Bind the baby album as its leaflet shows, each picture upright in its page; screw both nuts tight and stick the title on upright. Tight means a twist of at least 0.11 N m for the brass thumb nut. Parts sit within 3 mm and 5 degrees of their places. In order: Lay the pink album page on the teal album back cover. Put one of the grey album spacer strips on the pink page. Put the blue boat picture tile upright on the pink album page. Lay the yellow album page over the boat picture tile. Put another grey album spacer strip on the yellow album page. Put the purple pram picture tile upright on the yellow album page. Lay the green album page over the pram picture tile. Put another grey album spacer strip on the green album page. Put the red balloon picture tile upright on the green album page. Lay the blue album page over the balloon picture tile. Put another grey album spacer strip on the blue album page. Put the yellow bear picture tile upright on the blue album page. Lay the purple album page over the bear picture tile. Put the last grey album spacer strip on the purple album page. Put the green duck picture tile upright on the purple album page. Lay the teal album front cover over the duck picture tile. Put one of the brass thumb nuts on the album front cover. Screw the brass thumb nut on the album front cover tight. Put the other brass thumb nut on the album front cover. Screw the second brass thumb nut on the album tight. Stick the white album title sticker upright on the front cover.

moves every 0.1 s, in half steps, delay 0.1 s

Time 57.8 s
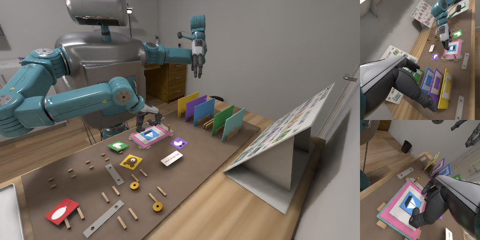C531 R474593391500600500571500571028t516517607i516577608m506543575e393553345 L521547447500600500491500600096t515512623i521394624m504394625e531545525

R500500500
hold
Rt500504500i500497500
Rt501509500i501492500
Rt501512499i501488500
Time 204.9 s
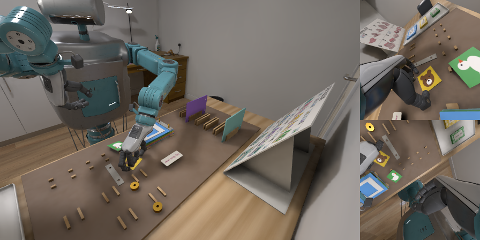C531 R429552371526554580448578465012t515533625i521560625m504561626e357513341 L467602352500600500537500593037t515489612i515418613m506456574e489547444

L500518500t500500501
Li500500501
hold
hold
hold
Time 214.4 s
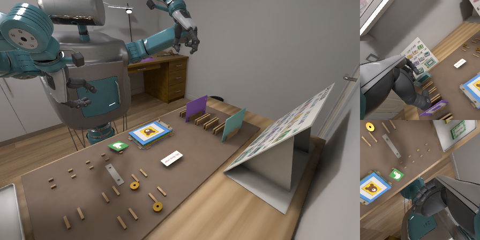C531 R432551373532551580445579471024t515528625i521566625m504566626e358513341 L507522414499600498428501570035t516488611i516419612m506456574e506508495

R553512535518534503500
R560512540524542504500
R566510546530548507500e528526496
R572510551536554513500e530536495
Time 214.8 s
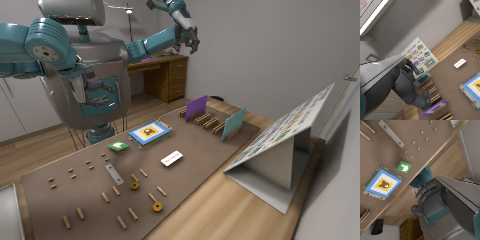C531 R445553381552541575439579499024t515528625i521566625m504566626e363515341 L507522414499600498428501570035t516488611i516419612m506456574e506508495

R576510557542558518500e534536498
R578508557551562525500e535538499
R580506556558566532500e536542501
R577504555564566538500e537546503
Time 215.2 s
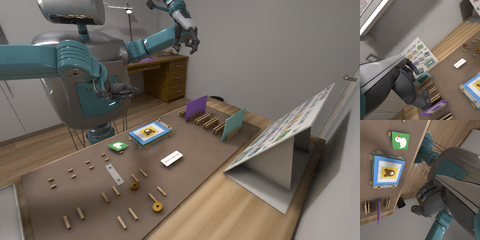C531 R462554393576529558438560550024t515528625i521566625m504566626e371523341 L507522414499600498428501570035t516488611i516419612m506456574e506508495

R574504555573566544500e535552504
R572504551580564552500e538556507
R570504548586562557500e538558512
R567506543590560561500e535560514
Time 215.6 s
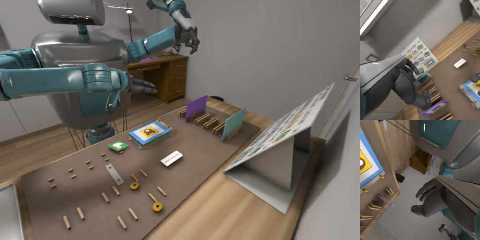C531 R478555403587535535463501593024t515528625i521566625m504566626e379533342 L507522414499600498428501570035t516488611i516419612m506456574e506508495

R563508536596556563500e531562516
R559512529599552563500e531564519
R554514525601548564500e528566522
R549520521601546564500e525566525
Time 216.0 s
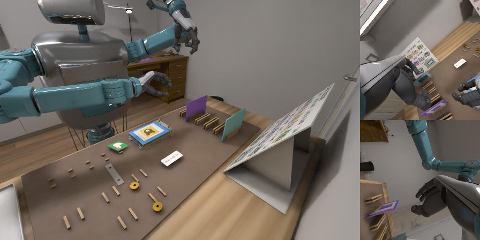C531 R491558411578554532516433572024t515528625i521566625m504566626e387545345 L507522414499600498428501570035t516488611i516419612m506456574e506508495

R545524515599542561500e521562527
R539528509599540556500e518560529
R534534505594538552500e515558528
R527536502587536549500e514554529
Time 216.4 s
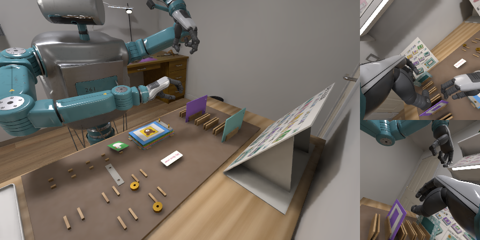C531 R500564415564556552564423503024t515528625i521566625m504566626e392557351 L507522414499600498428501570035t516488611i516419612m506456574e506508495

R523538500580534544500e511548529
R516540499572532540500e508542528
R512538500563530533500e507538526
R509536499554528530500e507532522
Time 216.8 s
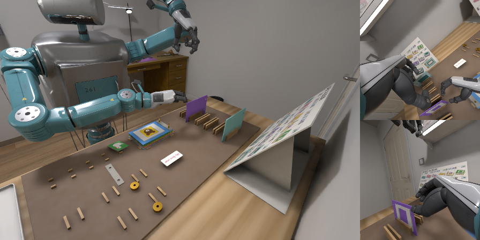C531 R504571415563542566578461450024t515528625i521566625m504566626e394567357 L507522414499600498428501570035t516488611i516419612m506456574e506508495

R504532500544522525500e506526520
R503526501535518518500e502520515
R501520502525514513500e503512512
R500514500514508508500
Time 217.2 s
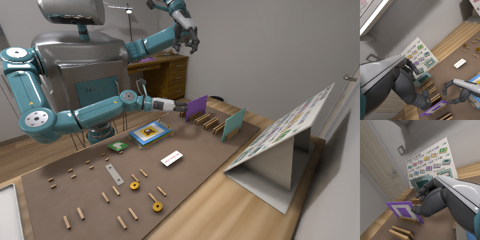C531 R505577415567532567572493431024t515528625i521566625m504566626e395573361 L507522414499600498428501570035t516488611i516419612m506456574e506508495

R500506500507504503500
hold
hold
R517506513499498503500
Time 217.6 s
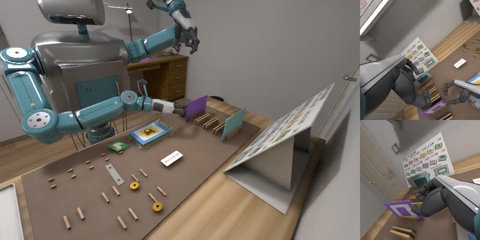C531 R505578415568531567570498429024t515528625i521566625m504566626e395574362 L507522414499600498428501570035t516488611i516419612m506456574e506508495

R534512524
R538514530501500502500
R530512529
R517508515500500500500
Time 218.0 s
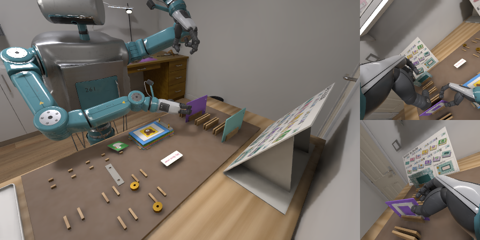C531 R512581420567531567571499430024t515528625i521566625m504566626e400575367 L507522414499600498428501570035t516488611i516419612m506456574e506508495

hold
R500500500
hold
Rt500505500i500497500m500497500
Rt500507500i500495500m500494500
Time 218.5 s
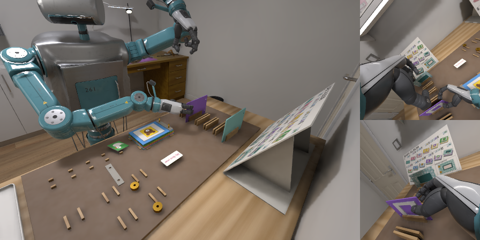C531 R513581422567532567571499430024t515528625i521566625m504566626e402575370 L507522414499600498428501570035t516488611i516419612m506456574e506508495

Ri500495500
Rt500506500i500495500m500494500
Rt500506500i500495500m500494500
Rt500506500i500495500m500494500
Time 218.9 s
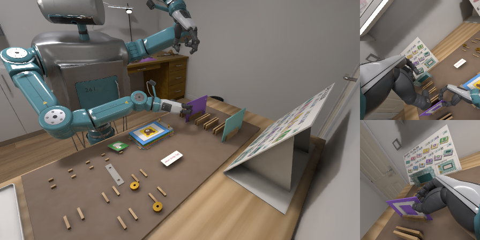C531 R513581422567532567571499430010t515535625i521561625m504560626e402575370 L507522414499600498428501570035t516488611i516419612m506456574e506508495

Rt500506500i500494500m500494500
Rt500506500i500494500m500494500
Rt500502499m500499499
Rt501512496i499495498m501496498
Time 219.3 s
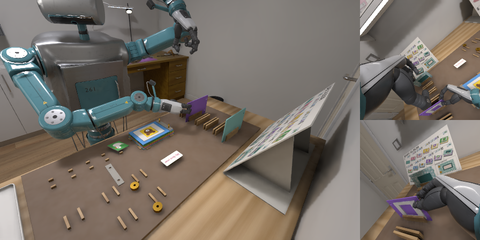C531 R513581422567531567571499430001t515539626i521555626m503555627e402575370 L507522414499600498428501570035t516488611i516419612m506456574e506508495

R500496500t502521492i499490495m501494496e504492495
R500476500t503527488i499486493m501491495e507478489
R495450496t503525489
R480434479i498484493m501490495
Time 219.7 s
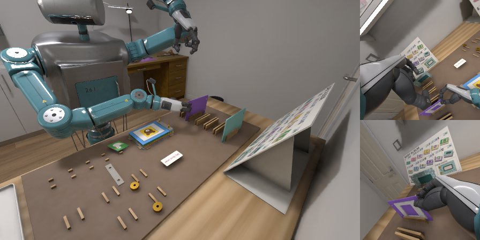C531 R513578422567531567571499430000t515543624i522555626m504555626e403573369 L507522414499600498428501570035t516488611i516419612m506456574e506508495

R461434461501500502500
R446450444510500508500t503522490e458456437
R441468440517500515500e448456436
R448488447524502523500e451462448
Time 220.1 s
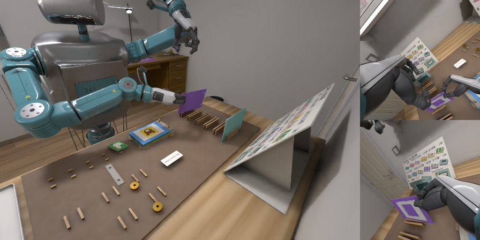C531 R504566412566531568571505429000t515543624i518556625m505554625e398565359 L507522414499600498428501570035t516488611i516419612m506456574e506508495

R459502457526502526500
R468510464527500528500
R470514464529500527500
R472514466529502527500
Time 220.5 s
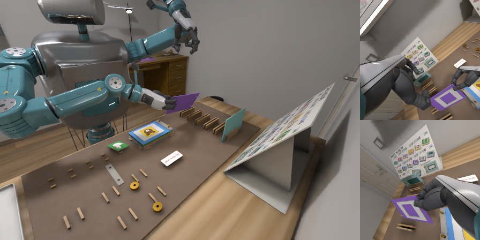C531 R495566404561530574566532432000t515543624i518555625m505554625e389558350 L507522414499600498428501570035t516488611i516419612m506456574e506508495

R473514468526502526500
R472514470526502526500
R471516469527502528500e476484484
R471516469529500527500e477486486
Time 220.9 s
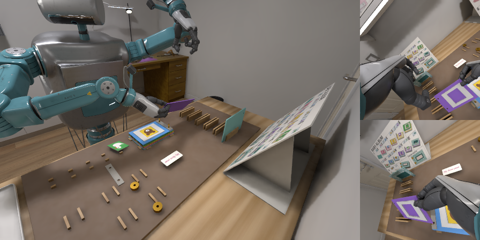C531 R489569397557526578556557440000t515543624i518555625m505554625e383555346 L507522414499600498428501570035t516488611i516419612m506456574e506508495

R471514469528500525500i501483492
R472514470526502526500
R472516470527502528500
R473516468529502527500
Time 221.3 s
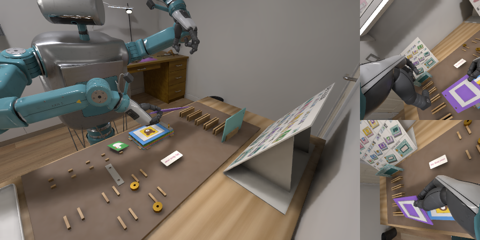C531 R483572390553521582542578453000t515542624i517555625m505553625e378554343 L507522414499600498428501570035t516488611i516419612m506456574e506508495

R473516468529502527500
R472516470526500526500
R471516469526500526500t502523490i503483493m499493497
R471516469527502528500
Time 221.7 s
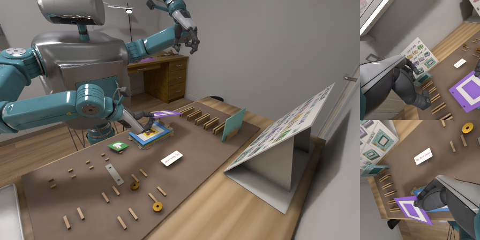C531 R477575383551514585524592470000t515542624i516555625m505553625e375555342 L507522414499600498428501570035t516488611i516419612m506456574e506508495

R472516470529502527500
R472518470528502525500
R473522472525502525500
R480532479519500519500t502522490i503482492m501494497
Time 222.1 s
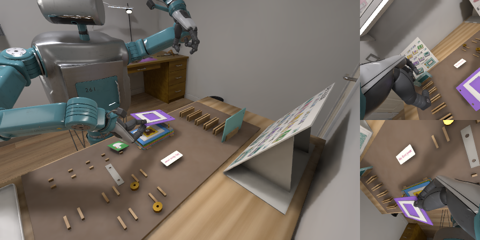C531 R471578378550507586507599488000t515542624i517555625m503553625e373557342 L507522414499600498428501570035t516488611i516419612m506456574e506508495

R488540489511500510500
R495530496503500505500
hold
hold
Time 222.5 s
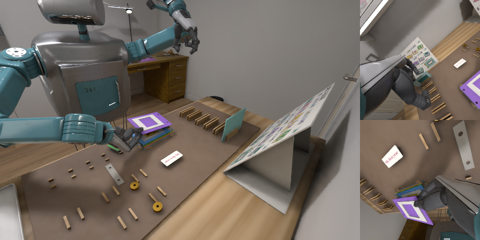C531 R468585375550504587497600497000t514542624i516555625m503553625e372560343 L507522414499600498428501570035t516488611i516419612m506456574e506508495

R500500500500500500500
Rt501522490
hold
R500500500499500498500
R501502497497500492500e492496498
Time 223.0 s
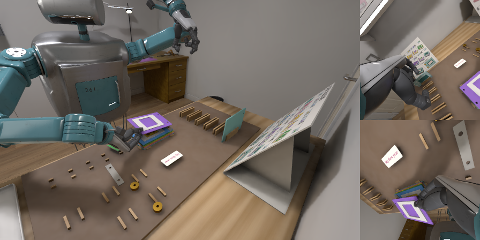C531 R468585375550504587497600497000t514542624i516555625m503553625e372560343 L507522414499600498428501570035t516488611i516419612m506456574e506508495

R501504497494502487500e486500497
R499504498492502484500
R499506498493502481500
R501508497494502483500
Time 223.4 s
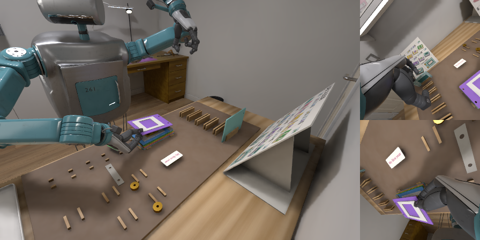C531 R468586374551503586507599492000t514542624i516555625m503553625e370561343 L507522414499600498428501570035t516488611i516419612m506456574e506508495

R501508497495502489500
Rt500522490m501495497
R500502500499500498500
hold
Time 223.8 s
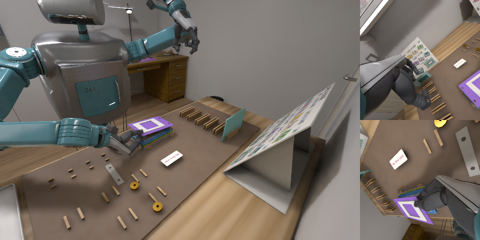C531 R468587374552502586514598489000t514542624i516555625m503553625e367563343 L507522414499600498428501570035t516488611i516419612m506456574e506508495

hold
hold
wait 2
R500498500504500502500
R501498502507500503500
